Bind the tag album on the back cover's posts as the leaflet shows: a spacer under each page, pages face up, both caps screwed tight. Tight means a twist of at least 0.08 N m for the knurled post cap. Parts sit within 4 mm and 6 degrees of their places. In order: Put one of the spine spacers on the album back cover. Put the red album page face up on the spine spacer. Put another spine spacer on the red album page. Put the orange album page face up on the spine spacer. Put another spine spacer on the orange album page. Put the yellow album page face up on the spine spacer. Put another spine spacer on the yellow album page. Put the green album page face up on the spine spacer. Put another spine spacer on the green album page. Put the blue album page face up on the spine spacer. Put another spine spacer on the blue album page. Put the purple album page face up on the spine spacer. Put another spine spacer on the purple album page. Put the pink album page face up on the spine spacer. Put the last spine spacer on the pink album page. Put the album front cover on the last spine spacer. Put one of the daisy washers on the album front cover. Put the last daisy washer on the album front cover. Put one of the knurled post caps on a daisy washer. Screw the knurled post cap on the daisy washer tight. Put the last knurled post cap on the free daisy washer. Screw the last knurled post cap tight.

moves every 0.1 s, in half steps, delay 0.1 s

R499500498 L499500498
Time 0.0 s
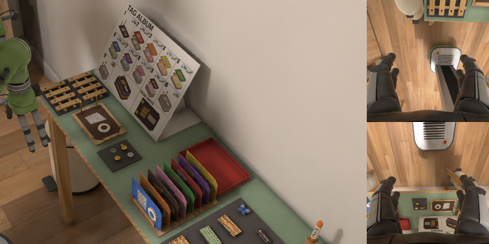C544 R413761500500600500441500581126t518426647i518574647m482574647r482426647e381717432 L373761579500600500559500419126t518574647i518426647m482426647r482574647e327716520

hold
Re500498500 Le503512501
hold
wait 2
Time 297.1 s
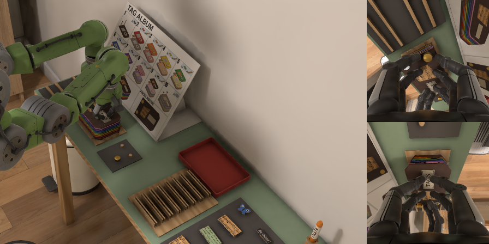C544 R459791554485597521419500441008t519488646i518512647m482512647r482488647e434723471 L451793573500600500599501512024t518520646i518480646m482481647r482519646e387727531

L499498498
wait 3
L502498499500486500500
L504498501500470500500
L506498500502456499500
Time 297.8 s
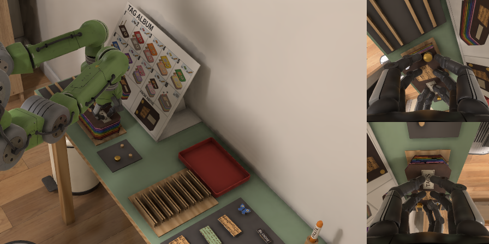C544 R459791554485597521419500441008t519488646i518512647m482512647r482488647e434723471 L451793573499600499598501520024t518520646i518480646m482481647r482520646e388727531

Ri500506502 L507498502502446499500
L505500503500452500500
L504498501500464500500
L502498499500480500500
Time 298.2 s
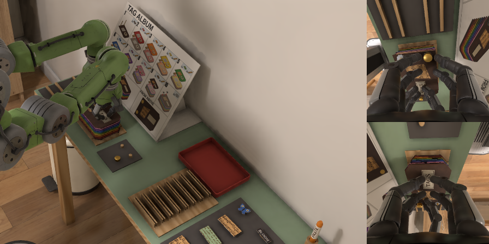C544 R459791554485597521419500441008t519488646i518512646m482512647r482488647e434723471 L453793574500600500585500553024t518520646i518480646m482481647r482520646e389726531

hold
Ri500505502
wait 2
L501500497
Lt500498500i500502500m500503500r500498500
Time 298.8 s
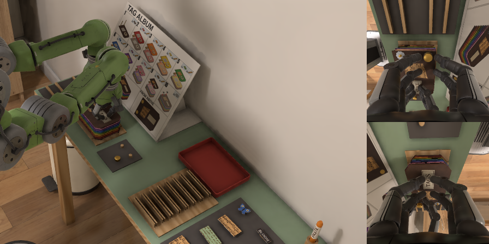C544 R459791554485597521419500441008t519488646i518512646m482512647r482488647e434723471 L453793574500600500582500557024t518520646i518480646m482481647r482520646e389725532

Ri500505503 L501498497t500496500i500504500m500505500r500496500
Lr500496500
Lt500496500i500504500m500505500r500496500
Lt500496500i500504500m500505500r500496500
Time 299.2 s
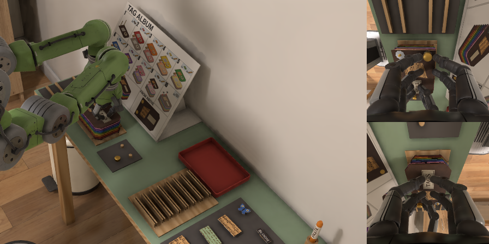C544 R459791554485597521419500441008t519488646i518512647m482512647r482488647e434723471 L453793574500600500582500557017t518516646i518483646m482485647r482516646e389725532

Lt500496500i500499500m500505500r500496500
Lt500501500i500499500m500505500r500496500
Lm500505500r500495500
Lm500505500
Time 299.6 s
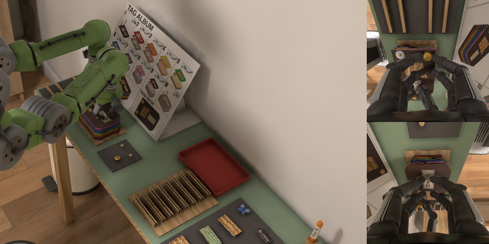C544 R459791554485597521419500441008t519488646i518512647m482512647r482488647e434723471 L453792574500600500582500557017t518515647i518482647m482491647r482511646e389725532

Lm500505500r500495500
Lr500495500
L497500499502508499500r500495500
L497500497502520499500t500491497i500514495m500514493r500488494
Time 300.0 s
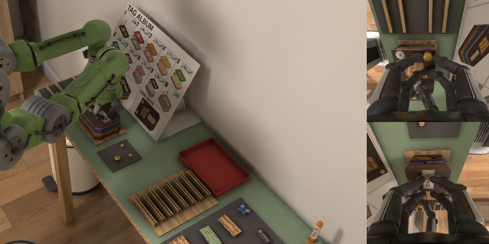C544 R459791554485597521419500441008t519488646i518512647m482512647r482488647e434723471 L453793574500600500583500556018t518516646i518482647m482494647r482508647e389726531

L494498495500530500500t500498500i500503500m500502499r500497499
L494498495500538500500t500501500i500501500m500503499
L495500497500542500500t500491496i500514494m500516492r500483492
L493500498500540500500t500481491i500528486m500529482r500470483
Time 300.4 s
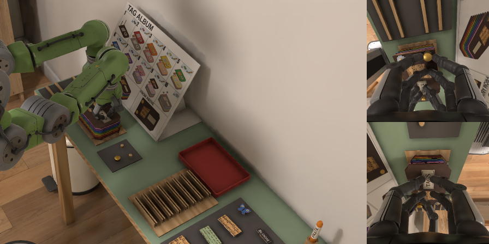C544 R459791554485597521419500441008t519488646i518512647m482512647r482488647e434723471 L452793573500600500595500531014t518514646i518484647m482495647r482507647e388727531

L495498497500532500500t500476487i500536479m500536474r500464475
L496498499500524500500t500477488i500534480
L498498501500514500500
Lm500535475
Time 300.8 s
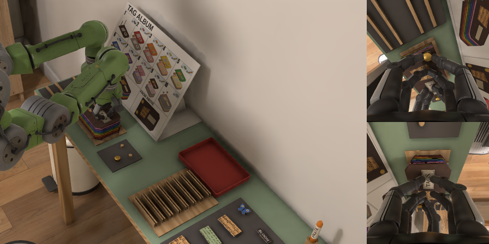C544 R459791554485597521419500441008t519488646i518512647m482512647r482488647e434723471 L451793573500600500599500513011t519512645i518485646m482496646r482505646e387728530

Li500534480
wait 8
Lt500489495i500519492m500520490r500481490
Ri500506502 Lt500501500i500501500m500501500r500499500
Li500499500m500499500r500501500
Lt500501500i500499500m500499500r500501500
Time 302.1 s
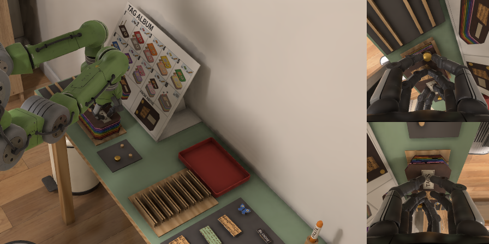C544 R459791554485597521419500441008t519488646i518512646m482512647r482488647e434723471 L451793573500600500599500512015t519514646i518483647m482494647r482507647e387728530

Lt500501499i500499499m500498499r500501499
Lt500502499i500498499m500498499r500502499
Lt500507501i500494500m500491500r500510500
Ri500505502 Li500494500m500488500r500512500
Li500496500
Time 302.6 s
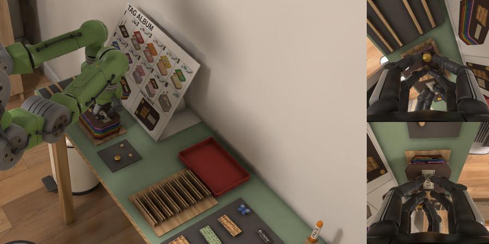C544 R459791554485597521419500441008t519488646i518512646m482512647r482488647e434723471 L451793573500600500599500512026t519520646i518478646m482487647r482514647e387727530

Lt500500501i500500501
Li500503500m500497500
hold
hold
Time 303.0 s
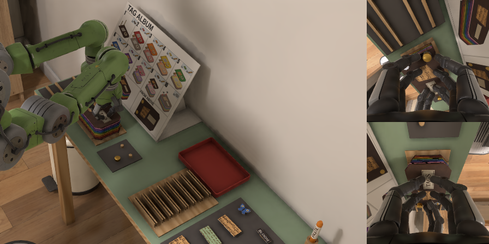C544 R459791554485597521419500441008t519488646i518512647m482512647r482488647e434723471 L451793573500600500599500512025t519520647i518479646m482480647r482520646e387728530

Ri500505503
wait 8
L502498499500474500500
L507498502500444500500
L512498505500418500500
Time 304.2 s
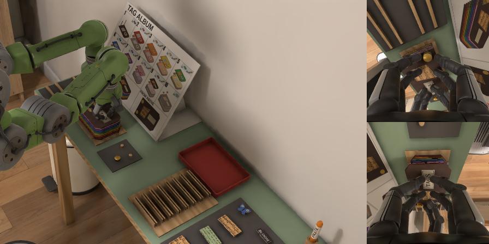C544 R459791554485597521419500441008t519488646i518512647m482512647r482488647e434723471 L452793574500600500592500540024t519520647i518479646m482480647r482520646e388727531

L513498507500398500500
Ri500505502 L511498509500388500500
L511498513500386500500
L507498515500386500500
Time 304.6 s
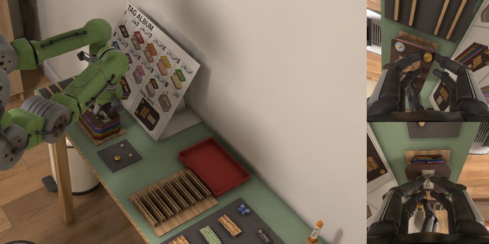C544 R459791554485597521419500441008t519488646i518512647m482512647r482488647e434723471 L455793576500600500541500591024t519520647i518479646m482480647r482520646e391723533

L503498516502386499500
L499498515502386499500
L494500514500388500500
L492498513500388500500
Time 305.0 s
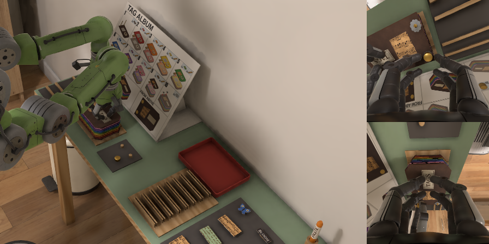C544 R459791554485597521419500441008t519488646i518512647m482512647r482488647e434723471 L454793580500600500448500585024t519520647i518479646m482480647r482520646e392720535

L488498510500390500500
L490498507500408500500
L490500503500432500500t500497500i500502500m500503500r500498500
L494500500500464500500t500494500i500504500m500505500r500495500
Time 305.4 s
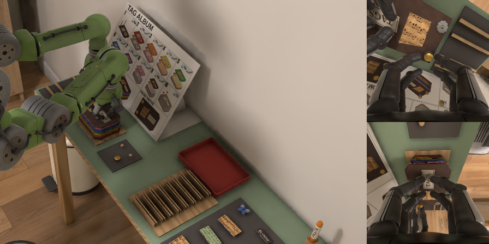C544 R459791554485597521419500441008t519488646i518512647m482512647r482488647e434723471 L453792582500600500409500542024t519519647i518480646m482480647r482520646e391718536

L497500499500488500500m500505500
L500498500t500494500i500504500m500505500r500495500
Lt500500499i500504500m500505500r500495500
Li500504500m500505500r500495500
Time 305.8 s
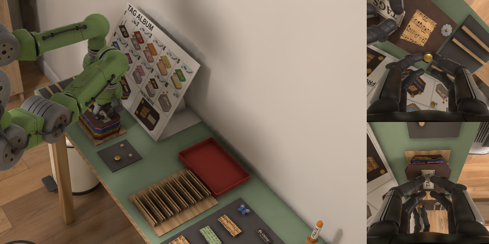C544 R459791554485597521419500441008t519488646i518512646m482512647r482488647e434723471 L452793582500600500407500537016t519516647i518484647m482487647r482513647e391717536

Li500499500m500505500r500495500
Li500499500m500505500r500495500
Lm500505500r500495500
Lm500505500r500495500
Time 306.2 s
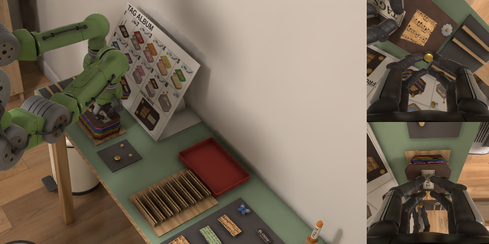C544 R459791554485597521419500441008t519488646i518512647m482512647r482488647e434723471 L452793582500600500407500537017t519517646i518483647m482493647r482508647e391717536

Lt500498499i500504499m500503498r500497498
Lt500492497i500511496m500510495r500490495
Lt500488495i500518493m500517491r500484491
Lt500487495i500519492m500518491r500482491
Lt500487495m500518491
L499498498500504500500
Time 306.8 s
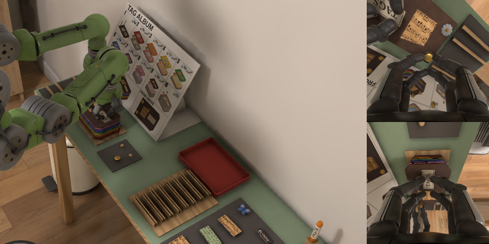C544 R459791554485597521419500441008t519488646i518512647m482512647r482488647e434723471 L452793582500600500407500537013t519515646i518486646m482495646r482506645e391717536

L503498497500520500500r500483491
L506498494500542500500
L508498491500566500500
L509500489500582500500
